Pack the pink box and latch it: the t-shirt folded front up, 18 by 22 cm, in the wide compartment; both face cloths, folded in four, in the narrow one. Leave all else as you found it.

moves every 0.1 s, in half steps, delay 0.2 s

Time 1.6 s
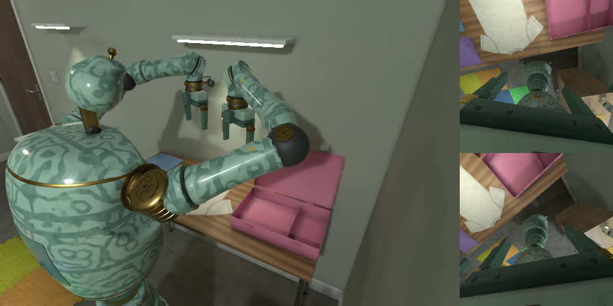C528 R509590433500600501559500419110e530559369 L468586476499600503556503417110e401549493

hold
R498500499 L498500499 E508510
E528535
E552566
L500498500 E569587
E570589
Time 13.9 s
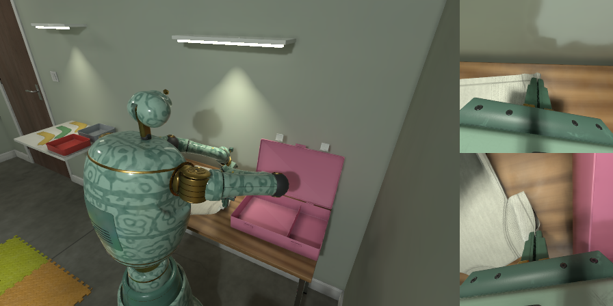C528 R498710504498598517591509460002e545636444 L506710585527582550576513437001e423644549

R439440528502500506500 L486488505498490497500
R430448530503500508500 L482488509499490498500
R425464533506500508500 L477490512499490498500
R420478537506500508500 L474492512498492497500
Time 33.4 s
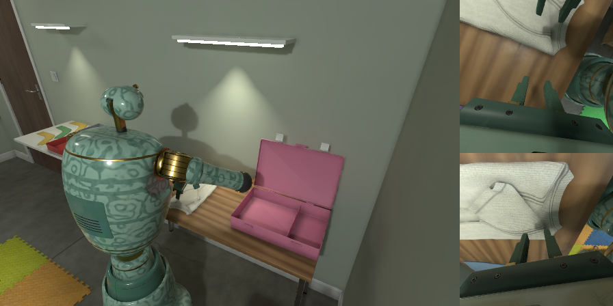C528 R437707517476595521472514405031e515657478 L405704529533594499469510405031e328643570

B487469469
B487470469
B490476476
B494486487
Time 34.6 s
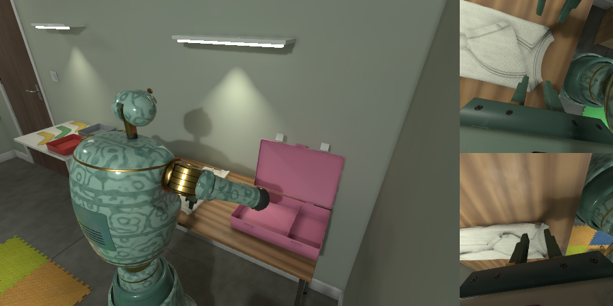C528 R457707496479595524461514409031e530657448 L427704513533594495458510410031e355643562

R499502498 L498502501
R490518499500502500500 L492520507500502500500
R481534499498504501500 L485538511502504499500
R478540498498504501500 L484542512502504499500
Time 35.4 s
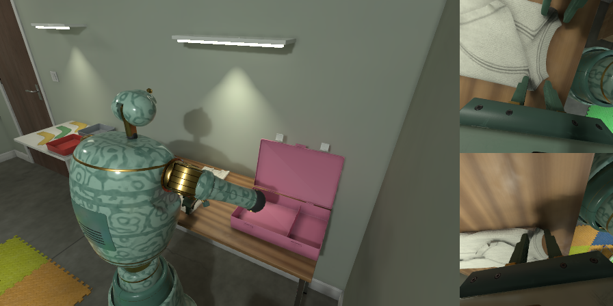C528 R452716496479595524458513410031e527661451 L423715516533594495455511411031e349648560

R500506500498500501492e502500499 L500506500500500500492
R502506503e500502500 L502506503
R506506510500502500491e501502502 L501506506498500501491
R506506515 L503506510
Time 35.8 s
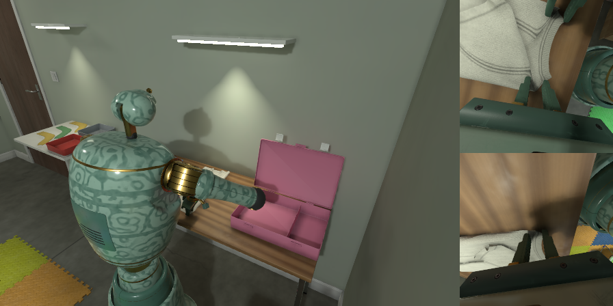C528 R452718496479595523458512410024e527660452 L423716516534594496455512412024e348649559

R504506511502500499493 L502506508499500503492
R506506510 L503506510
R507508508 L504508507
R504508507498500501495 L504508507498498501495
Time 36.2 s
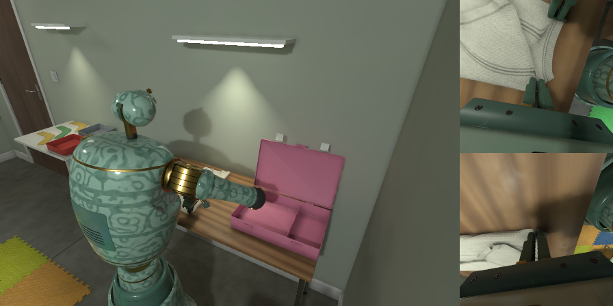C528 R453718498479595524458514410006e527659453 L424716518533594496455512412006e348648560

hold
hold
R504506503 L500506504
R506492510 L504494511
R510478517 L508478518
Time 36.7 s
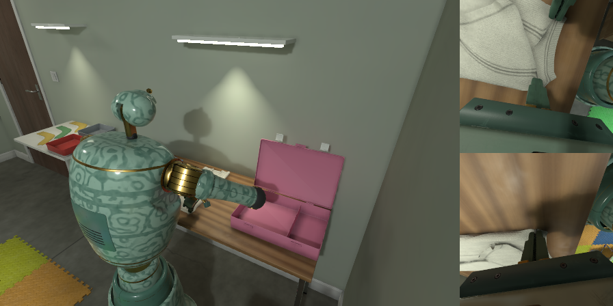C528 R453718499478595524458513410002e527659453 L424716519533594495455511411000e349648560

R509468520 L511468519
R509466516 L510466517
R505478509 L506478510
hold
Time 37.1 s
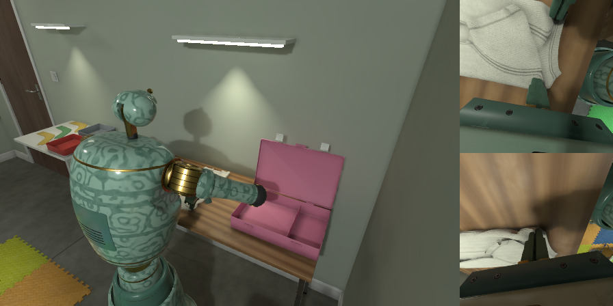C528 R455714502478595524458513410002e528657455 L426712522533594495455511411000e349645561

R499502498 L500502500
L499502498
hold
hold
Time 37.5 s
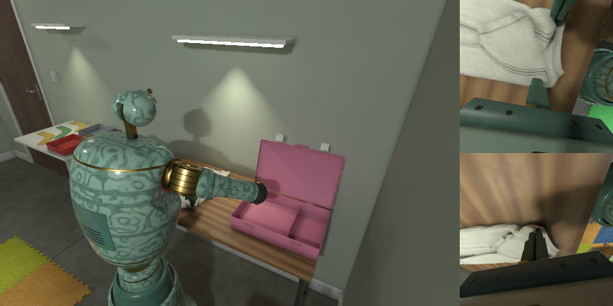C528 R456711504478595524458513410002e528655455 L427710524533594495455511411000e349643562

hold
L498500485500500500521
L495502471500500500537
L491512464
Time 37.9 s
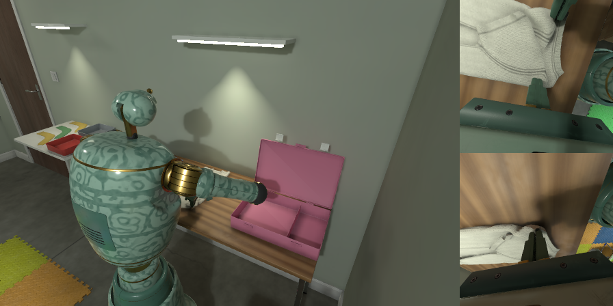C528 R456712503478595524458513410002e528655455 L426710523533594495455511411003e349643562

L491526468
L495532480
L498532492
L498520497
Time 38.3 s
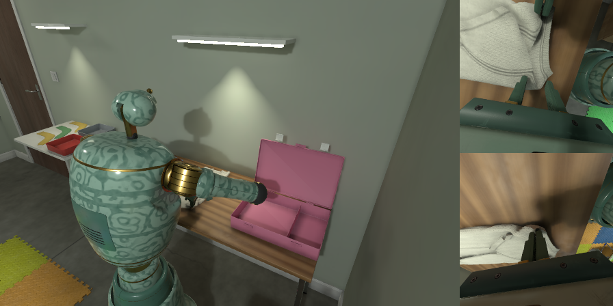C528 R456712503478595524458513410002e528655455 L425714516533594495455511411037e351647561

L497506499500500500492
L499508503
L501508506498500501490
L502508508498500501490
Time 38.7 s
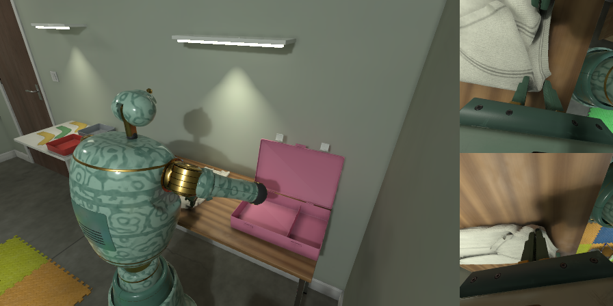C528 R456712503478595524458513410002e528655455 L425716516533594496455512411029e351650560

L501510506498500501490
L502510508
L502510508499498503495
L503510510
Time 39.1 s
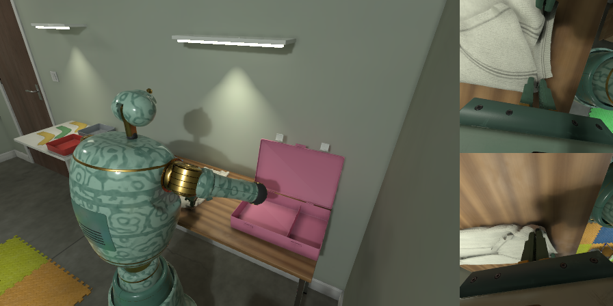C528 R456712503478595524458513410002e528655455 L426716517534594495455512411011e350649560

L503510510
hold
hold
hold
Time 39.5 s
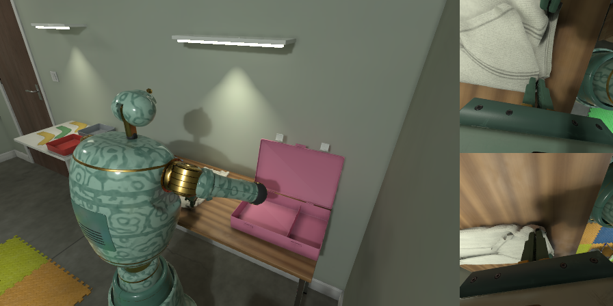C528 R455712503478595524458513410002e528655455 L426716518533594495455511411006e351648560

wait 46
L501508506
L505496513
L509482520500500500490
L510470522
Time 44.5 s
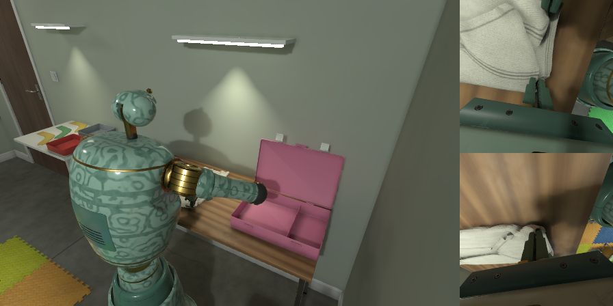C528 R456712503478595524458513410002e528655455 L426716519533594495455511411005e351648560

L509466520
L506478510
hold
hold
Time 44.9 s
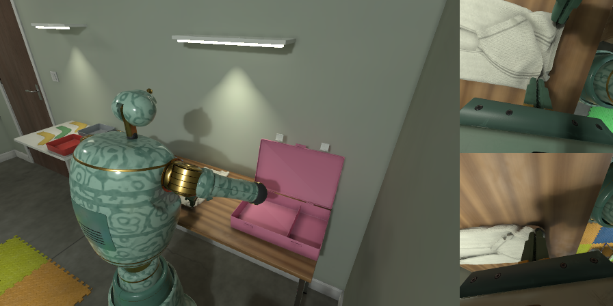C528 R456711503478595524458513410002e528655455 L429710524533594495456511411003e351644562

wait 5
R505484513502500499500 L504486511502500499500
R513466527503500498500 L509468525503500498500
R520450539505500497500 L514450538505500497500
R524440551507500496500 L517440546507500496500
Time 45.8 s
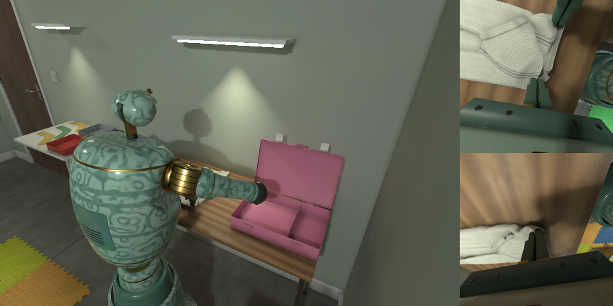C528 R456710505479595524458513410002e529654456 L429709525533594495455511411003e351642562

R527438556507500496500 L519440551507500496500
R529440560507500496500 L525442557507500496500
R532448565507500496500 L528448562508500498500
R535456570507500496500 L530456566508500498500
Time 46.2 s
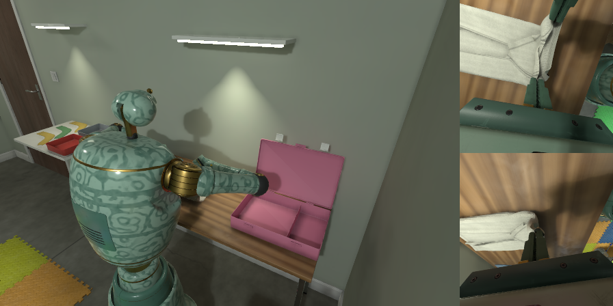C528 R461698515481594528458518411002e530647460 L433696534536593500456517412003e349633564

R537468573509500495500 L532470569507500496500
R538478575509500495500 L534480573509500495500
R537486578509500495500 L536488576509500495500
R538492580509500495500 L536494576509500495500
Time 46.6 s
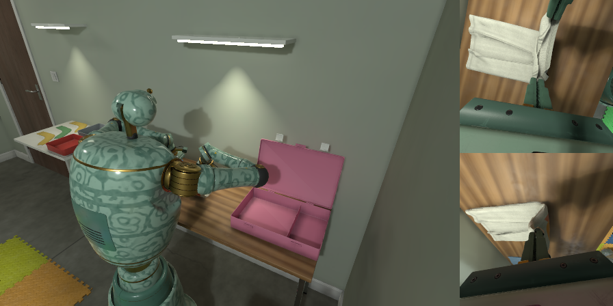C528 R469688530484593533459524412002e530640465 L439687549538592504456522413003e350627565

R539500581509500495500 L536502576509500495500
R539506581509502495500 L537506578510500494500
R540510579509502495500 L538512575509498495500
R540516579510500494500 L535516574509498495500e531512499
